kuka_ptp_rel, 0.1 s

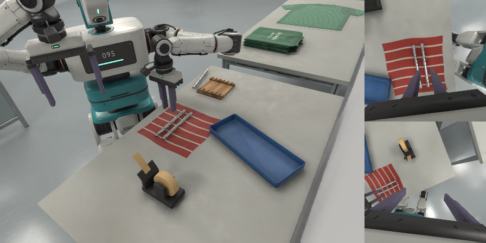R joints 120 25 -79 82 -64 115 -114, 424 -120 306, 0 0 -100, 0 -100 0, 128. L joints 89 50 -73 135 -79 102 29, 305 174 90, 0 0 -100, -84 -54 0, 32. Torso joints 304. Base. Camera 1087 -17 659, -74 23 -63, 35 93 -8

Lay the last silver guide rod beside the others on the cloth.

R: PTP_REL {A1 0.04, A2 -0.05, A3 0.01, A4 0.02, A5 0.03, A6 0.01, A7 0.08}
L: PTP_REL {A1 0.00, A2 0.10, A3 0.03, A4 0.08, A5 0.02, A6 -0.02, A7 -0.02}
SET_base({forward -0.4, left 0.0, turn_left 0.20})
